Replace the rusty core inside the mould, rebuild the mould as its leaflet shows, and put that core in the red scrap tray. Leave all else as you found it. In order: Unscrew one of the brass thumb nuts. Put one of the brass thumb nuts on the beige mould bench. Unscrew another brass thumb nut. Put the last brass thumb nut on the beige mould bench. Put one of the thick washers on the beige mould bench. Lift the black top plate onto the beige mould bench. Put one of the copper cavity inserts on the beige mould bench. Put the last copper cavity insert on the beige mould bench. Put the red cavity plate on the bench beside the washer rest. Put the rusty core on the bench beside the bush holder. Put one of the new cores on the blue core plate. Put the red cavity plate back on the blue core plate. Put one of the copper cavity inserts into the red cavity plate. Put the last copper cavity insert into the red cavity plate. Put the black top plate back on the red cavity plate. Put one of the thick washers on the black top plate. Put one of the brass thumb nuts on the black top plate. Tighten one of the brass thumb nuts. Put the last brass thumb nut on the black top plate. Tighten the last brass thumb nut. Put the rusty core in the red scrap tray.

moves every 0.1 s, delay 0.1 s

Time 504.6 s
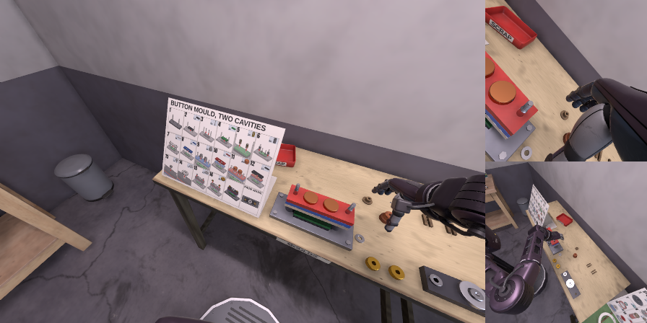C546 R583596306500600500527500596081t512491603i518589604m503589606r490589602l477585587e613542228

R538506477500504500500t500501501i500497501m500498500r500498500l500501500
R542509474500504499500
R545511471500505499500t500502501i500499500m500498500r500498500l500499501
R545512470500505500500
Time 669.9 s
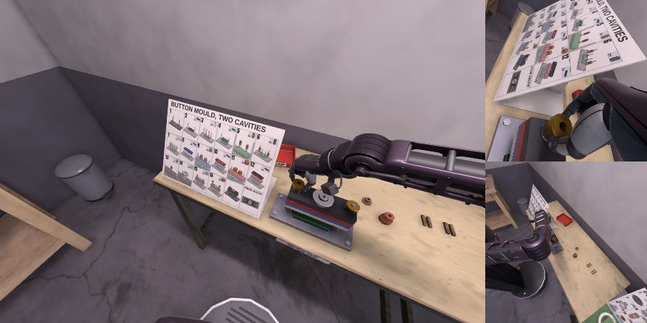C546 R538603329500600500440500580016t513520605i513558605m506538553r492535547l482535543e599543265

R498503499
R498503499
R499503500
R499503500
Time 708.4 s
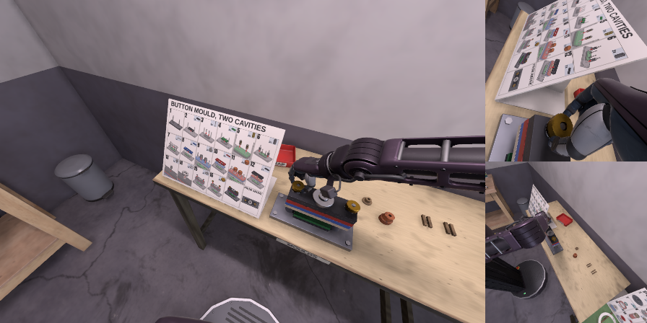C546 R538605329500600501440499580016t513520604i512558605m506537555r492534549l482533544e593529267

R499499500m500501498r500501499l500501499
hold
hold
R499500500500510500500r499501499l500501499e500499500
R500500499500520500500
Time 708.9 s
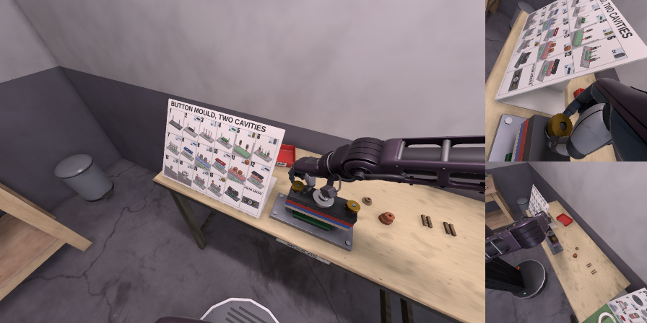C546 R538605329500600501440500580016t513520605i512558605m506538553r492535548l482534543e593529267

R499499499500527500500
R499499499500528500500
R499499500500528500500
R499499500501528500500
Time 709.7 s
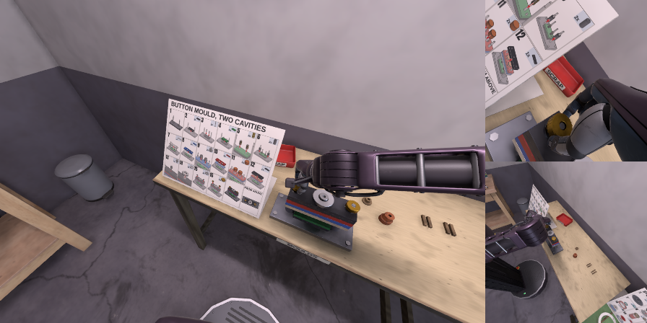C546 R539605329500600501507499600016t513520604i512558605m506538553r491536547l482535542e591533271

R499499499500527500500
R499500499500527500500e478493515
R499500499500528500500e471483515
R499500499500528500500e467479514
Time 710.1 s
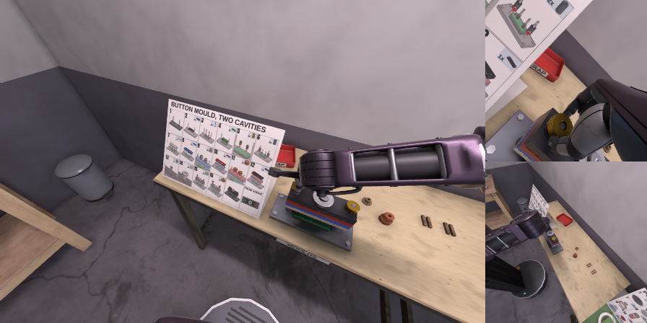C546 R539605329500600501542499591016t513520604i512558605m506538553r491536547l482535542e584532277

R499500499500527500500e468482513
R499500499500527499500e467483512
R499500499500527500500e465483510
R499499499499528500500e463482509
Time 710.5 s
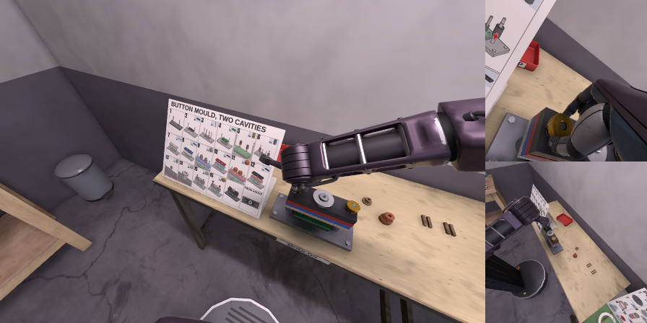C546 R540605328500600501571499570016t512520604i512558605m506538553r491536547l482535542e573525282

R499499499500528500500e466487507
R499500499500527500500
R499500499500527500500e488509509
R500500499500525500500
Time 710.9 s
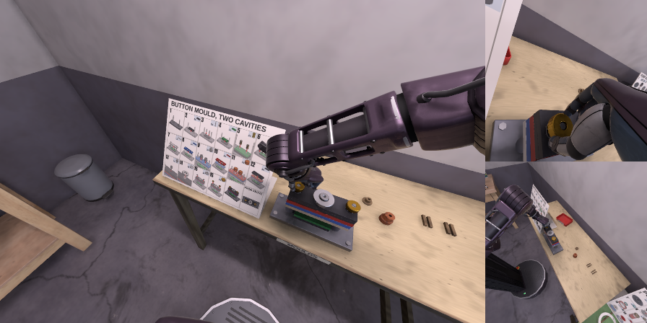C546 R540605328500600501592500540016t512520604i512558605m506538553r491536547l482535542e561520285

R499500499500517500500
hold
hold
hold
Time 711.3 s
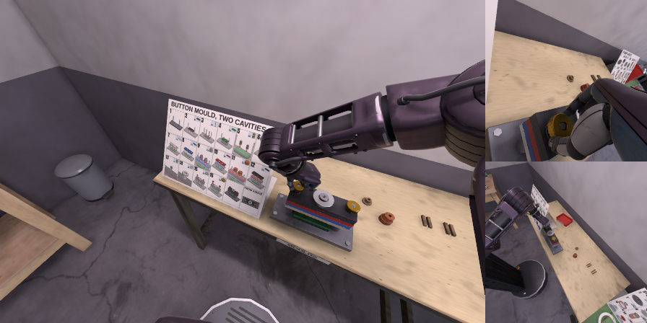C546 R540605328500600501598500521016t512520604i512558605m506538553r491536547l482535542e559523287

hold
Rt500507498i501492498
Rt500499500i500499500
Rt500498500i500502500
Rt500496500i500504500
Rt500493500i500507500m500499502r500500501l500500501
Rt500495500i500507500m500499506r500498505l500498504
R500499500i500504500m500498506r500499504l500499503
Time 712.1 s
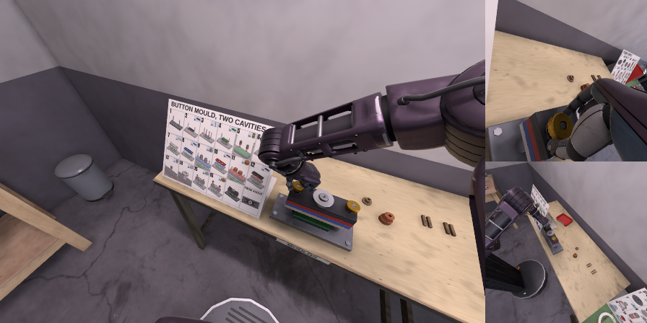C546 R540605328500600501598500522023t512515604i512563605m506538553r491536547l482535543e559524287

Ri500501500m500500506r500498503l501499505
R500499500500494499500r500499504
R499499500500482499500m499500503l500499503
R499499499500472500500r500501503e508488491
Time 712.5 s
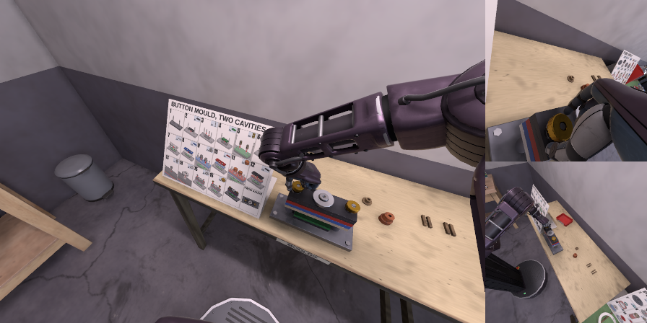C546 R540605328500600501597500523027t512512604i512567605m506537561r492533552l482533548e559523287

R499500499500467500500m500500501r500500502l500500501
R499500499500466500500r500500501
R498500499500466500500e525500489
R499500499500467500500e533507488
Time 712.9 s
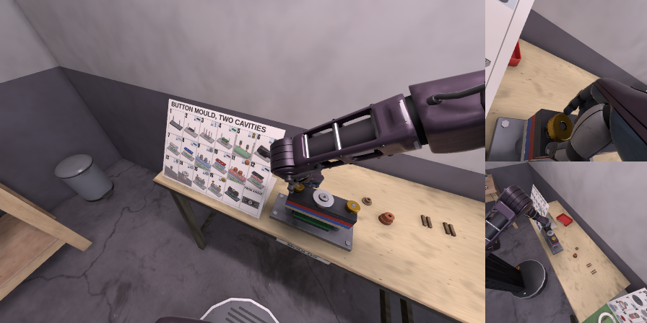C546 R540605329500600501580499559027t512512604i512567605m505536562r492534555l482533550e563520284

R499500499500467500500e539516487
R499500500500467500500
R499499500500467500500
R499500499500467500500
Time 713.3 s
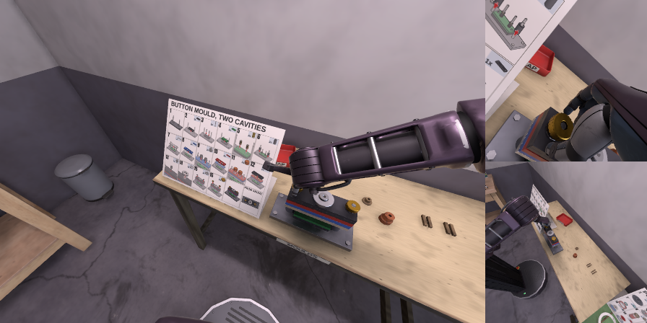C546 R539605329500600501547499588027t512512604i512567605m505537563r492534555l482533550e576523279

R499499499500467500500
R499500499500466500500e525507484
R499499500500466500500e524509484
R500500500500466500500e521510485
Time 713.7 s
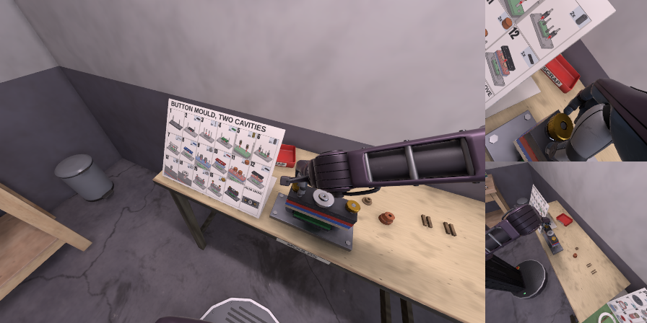C546 R539605329500600501505499600027t512512604i512567605m505537563r492534555l482533550e585524273

R499499500500467500500e518511487
R499499500500467500500e516512490
R499499500500467500500e510509494
R499499501500473500500
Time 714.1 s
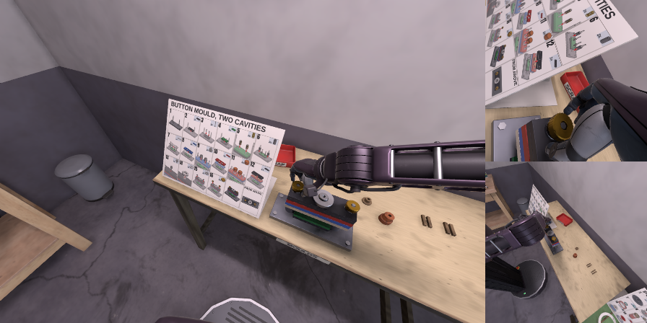C546 R538605329500600500461500592027t512512604i512567605m505537563r492534555l482533550e592529268

R499499501500485500500
R498499500
hold
Rt500505500i500495500
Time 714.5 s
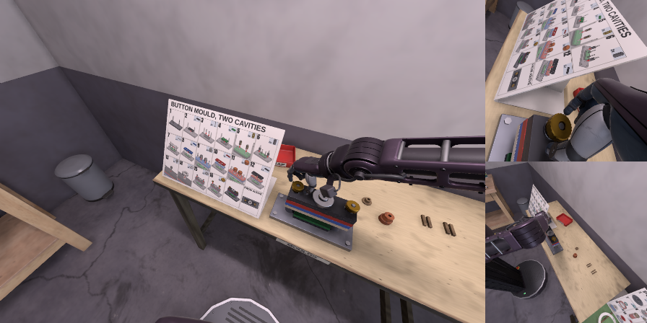C546 R538605329500600500440500580027t512512604i512567605m505537563r492534555l482533550e593529267

hold
Rt500505500i500494500
Rt500504500i500494500
Rt500503500i500494500
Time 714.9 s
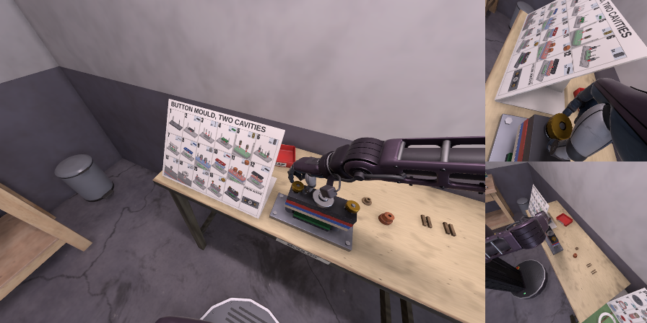C546 R538605329500600500440500580020t512517604i512562605m505537563r492534555l482533550e593529267

Rt500504500i500499500
Ri501494499
Rt501509498i502488497m500500497r500500498l500500498
Rt502514496i503483495l501500498
Rm500500497r500500497
Rt502515497i502483496m500500497l501500498
R499500499500501500500i501484496r500500498
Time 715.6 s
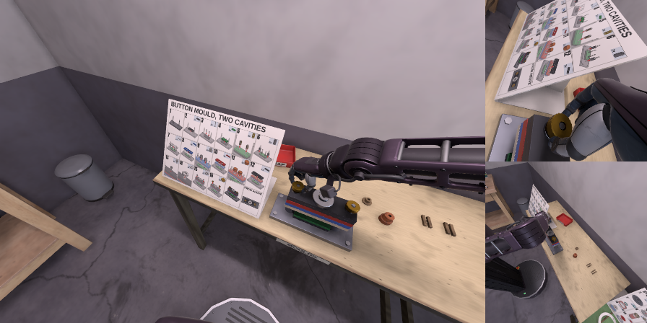C546 R538605329500600500440500580016t512519604i514558605m506537560r492534553l482533548e593529267

R499500499500510500500m500500497r500500498l500500498
R499500499500519500500r500500498l500500498
R498500499500526499500
R498500499500528500500m500500498r500500498l500500498
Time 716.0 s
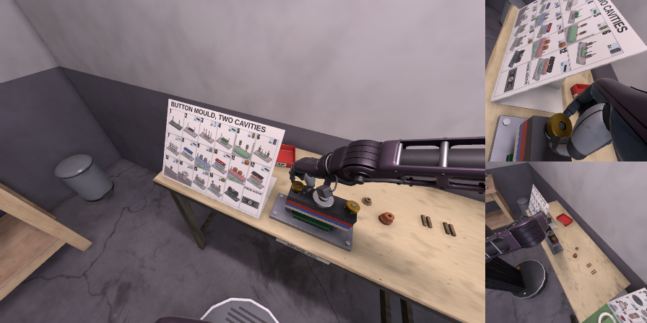C546 R539605329500600500450500586015t512520604i512558606m506537556r492533551l482533545e592529267

R499500500501528500500
R499500500501528500500
R499500500501528500500m500501498r500501499l500501499
R498500499500528500500
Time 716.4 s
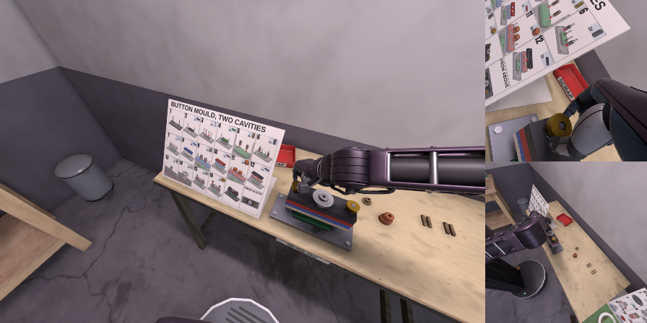C546 R539605329500600501484499599015t512520604i512558605m506537554r492533549l482533544e592532269

R498500499500527500500
R498500499500527499500
R498500499500527499500r500501499l500501500e482497516
R498500499500528500500e477491516
